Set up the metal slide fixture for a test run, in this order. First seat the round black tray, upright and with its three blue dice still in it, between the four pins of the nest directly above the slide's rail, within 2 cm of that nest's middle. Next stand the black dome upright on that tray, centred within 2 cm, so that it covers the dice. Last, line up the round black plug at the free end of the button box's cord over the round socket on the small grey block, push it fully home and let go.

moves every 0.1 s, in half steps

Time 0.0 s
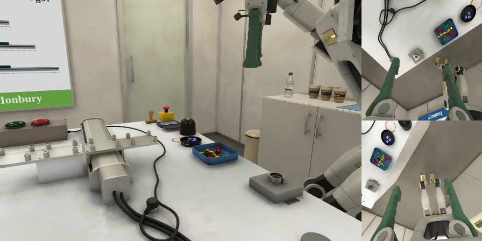C514 R580496510500600500536500593124e615414573 L544504405500600500536500593124e600416359

L500500500500500500488
L497506508502502501500e500496503
L491514518502504504500e501488508
L483524535505506506500e496486515
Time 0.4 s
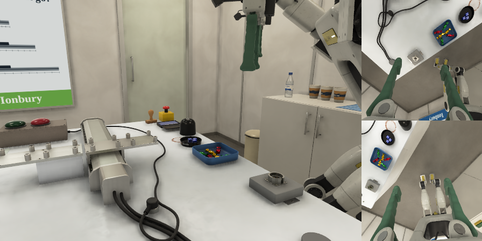C514 R580496510500600500536500593124e615414573 L543506408498600501538500593112e600415360

L476536552507508510500
L469546567510510513500
L465554576513514515500
L463558582514514518500
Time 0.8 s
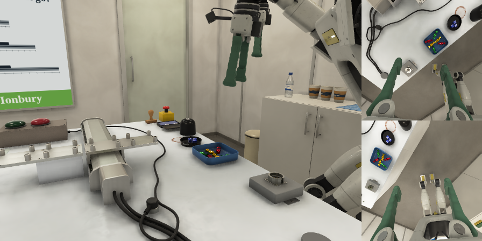C514 R580496510500600500536500593124e615414573 L536517423489599509546497589112e594417363

L461558584514514518500
L463556585514514518500
L464556583514514518500
L463554582514514518500
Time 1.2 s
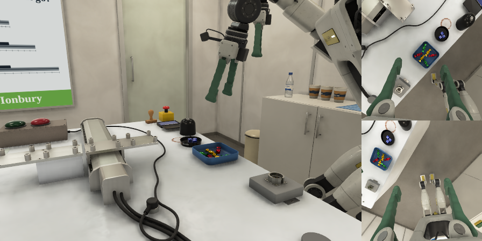C514 R580496510500600500536500593124e615414573 L528530441478596519555496583112e582422369

L461554584515516519500
L461556584515516519500
L463556582514514518500
L461556584514514518500
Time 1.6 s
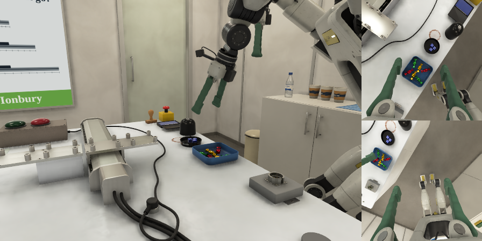C514 R580496510500600500536500593124e615414573 L521541457470591529564496577112e570428377

L461558584514514518500
L461558584515514517500
L461556581515514517500
L464552573514514518500
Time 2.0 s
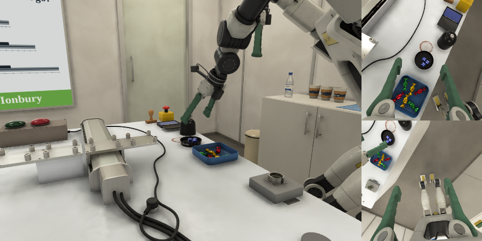C514 R580496510500600500536500593124e615414573 L511555477463583542573498568112e558439388

L470544565512512517500
L477534550510510513500e476558515
L483522535507506508500e486550499
L489512517504504505500
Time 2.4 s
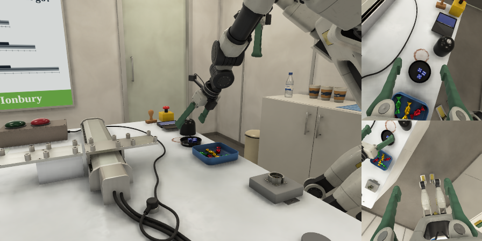C514 R580496510500600500536500593124e615414573 L507561487460578549577500564112e552450393

L494504508
L499504502502500501500
hold
hold
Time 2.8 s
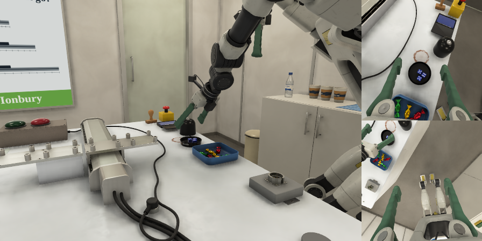C514 R580496510500600500536500593124e615413573 L506562488459577550577500563112e552452393

L500502500500500500503
L500512500500500500503
L500528500500500500503
L500546500500500500495
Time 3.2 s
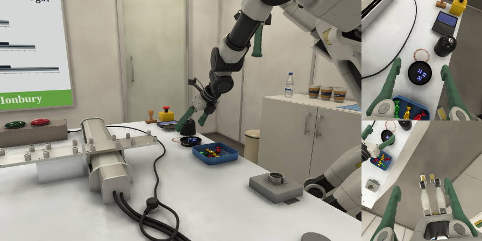C514 R580496510500600500536500593124e615413573 L506566488459577550577500563115e551454394

L501558498
L502554501
L500542500
L500530500
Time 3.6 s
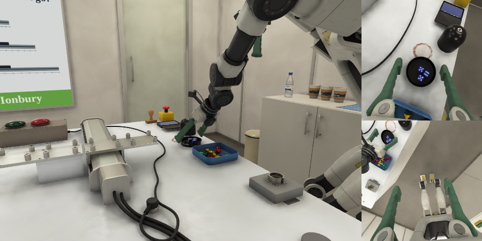C514 R579496510500600500536500593124e615413573 L506577488459577550577500563110e549461397

L502522501
L502512501
L500504500
hold
L500500500500500500467
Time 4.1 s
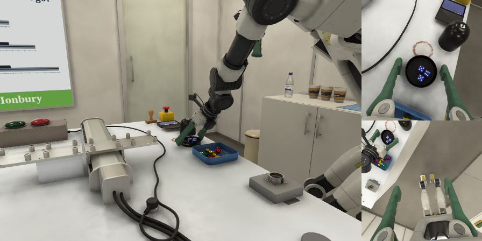C514 R580496510500600500536500593124e615413573 L507579488459577550577500563110e548464397

hold
hold
hold
hold
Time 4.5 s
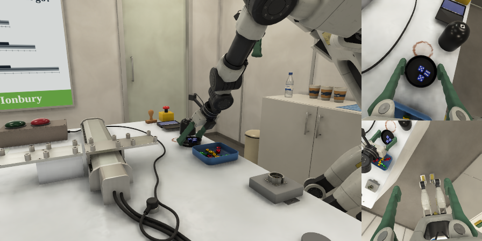C514 R580496510500600500536500593124e615413573 L507579488459577550577500563088e548464397

hold
hold
hold
L500486500
L500470500
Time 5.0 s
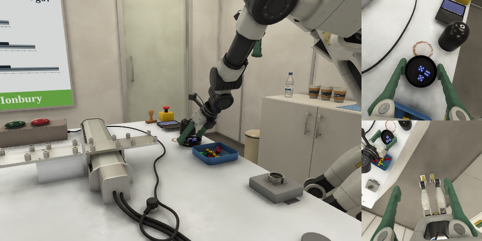C514 R579496510500600500536500593124e615413573 L507578488459577550577500563088e548463397

L500450500
L498434496500496500500
L485424486500486500500
L470424477500476500500
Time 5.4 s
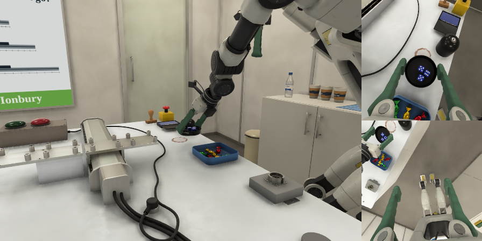C514 R580496510500600500536500593124e615413573 L505565487457576548574500567088e551454393

L454434465498470499500
L443446456498466499500
L435460453500466500500
L432472448499466502500
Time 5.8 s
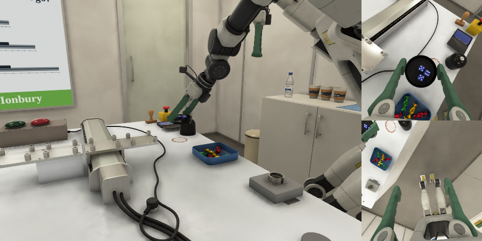C514 R580496510500600500536500593124e615413573 L494552478447577536556500583088e554446392

L430482444499464502500e499498504
L428486445500464500500e496512502
L428492445500464500500
L430496444499464502500e490524510
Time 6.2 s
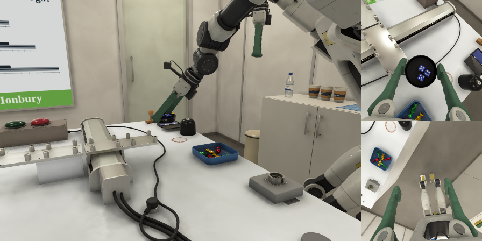C514 R580496510500600500536500593124e615414573 L478549465439577521532499595088e553447393

L430498444499466502500e487530510
L431500442500466500500e486534512
L430498444500464500500
L432502443497464500500e484532531
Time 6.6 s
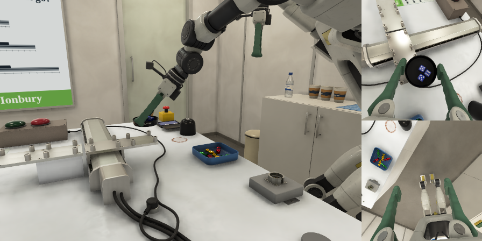C514 R580496510500600500536500593124e615414573 L463549452436577504506499600088e550454395

L430498447499466502500
L434502445499466502500e481526541
L439498451499470502500
L447498457499474502500e488532539
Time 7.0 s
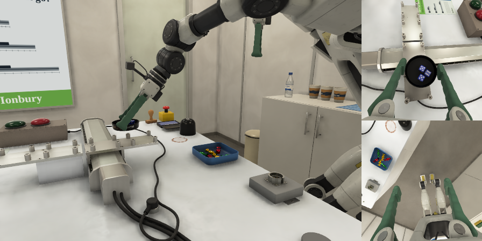C514 R579496510500600500536500593124e615413573 L448549440437577488481500598088e547459404

L462498471499480502500
L477500480499488502500
L487496490499494502500
L495500496
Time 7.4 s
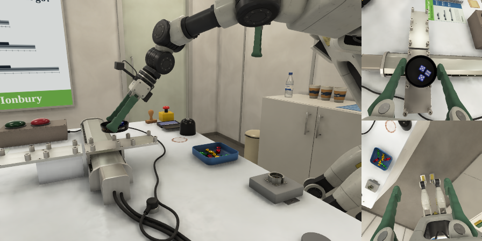C514 R580496510500600500536500593124e616414573 L442549435439577481471500596088e545463409

hold
L497500500
hold
hold
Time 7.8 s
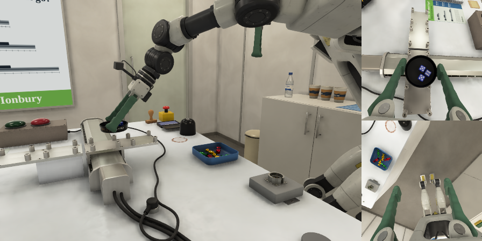C514 R579496510500600500536500593124e615414573 L441549435439577481470500596088e545463410

hold
L489502492
L475506483
L466514479
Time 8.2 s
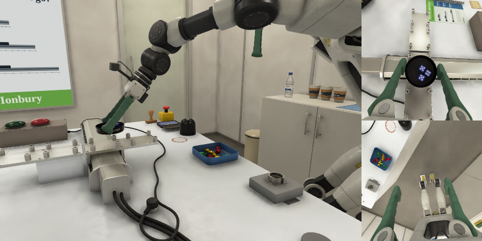C514 R580496510500600500536500593124e615414573 L438550433439577481470500596088e545465411

L465520481
L477526487
L492528494e499530502
L498526499
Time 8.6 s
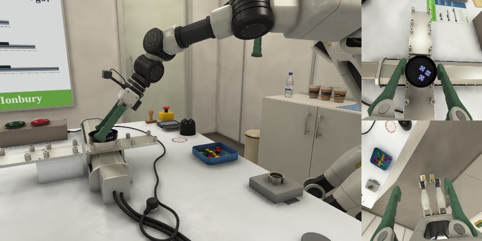C514 R580496510500600500536500593124e615414573 L434556430439577481470500595088e544470414

L500522497
L500522500e501520498
L500518500
L500512500
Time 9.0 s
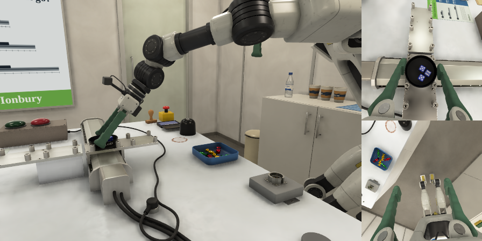C514 R579496510500600500536500593124e615413573 L434560430439577481471500596088e544475414

hold
hold
hold
L500500500500498500518
hold
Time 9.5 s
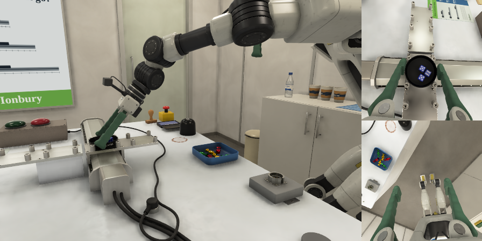C514 R580496510500600500536500593124e615413573 L434561430439577481470500595088e544475415

L500500500500500500500
hold
hold
hold
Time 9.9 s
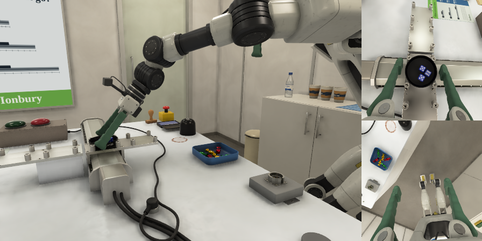C514 R580496510500600500536500593124e615413573 L434561430439577481470500595106e544475415

L502492501
L502478501
L505468506
L515464517
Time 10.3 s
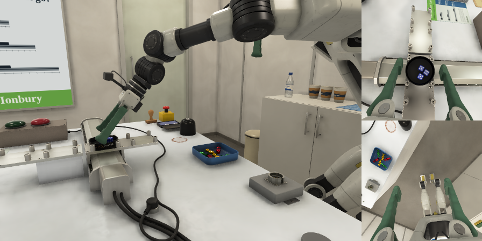C514 R580496510500600500536500593124e615413573 L435556432439577481470500595106e544472414

L528466536500506500500
L542474557500512500500
L552480570500520500500
L554486574500528500500e508486463
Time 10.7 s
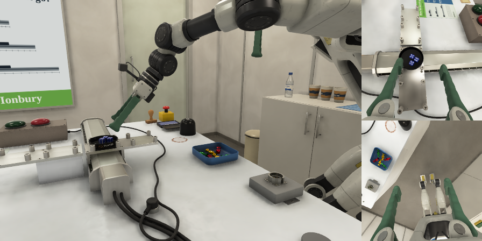C514 R580496510500600500536500593124e615413573 L444550445436576488482500598106e545466408

L555492577501534498500
L555496577501536498500
L555496580501536498500
L556502578501536498500
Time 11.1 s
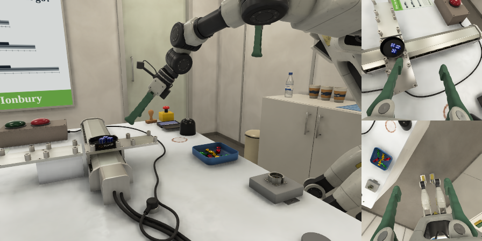C514 R580496510500600500536500593124e616414573 L457549462436576505508500600106e547464401

L557502576500536500500
L557502576500536500500
L557500576501536498500e503502490
L557500576501536498500
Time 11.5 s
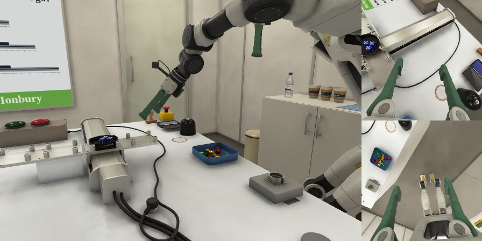C514 R580496510500600500536500593124e615414573 L469549479439576522535500594106e548463399

L557500576501536498500
L557502576501536498500
L556502578500536500500
L557502576500536500500
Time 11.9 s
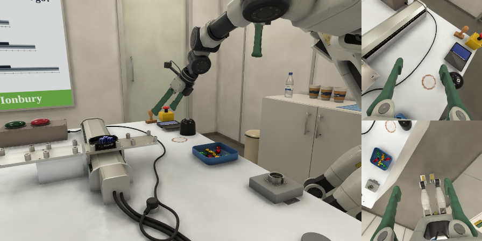C514 R580496510500600500536500593124e615414573 L482549496448576537559501581106e547462401

L559502575501536498500e496506512
L557504574501536498500
L557510574500536500500
L559512575500536500500
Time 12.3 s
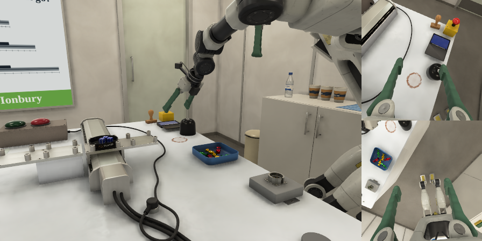C514 R580496510500600500536500593124e615413573 L495551512460577550578501562106e546463405

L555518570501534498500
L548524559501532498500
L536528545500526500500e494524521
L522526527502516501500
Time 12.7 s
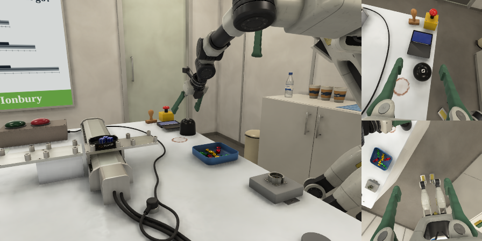C514 R580496510500600500536500593124e615414573 L504556525472577557590500544106e544466412

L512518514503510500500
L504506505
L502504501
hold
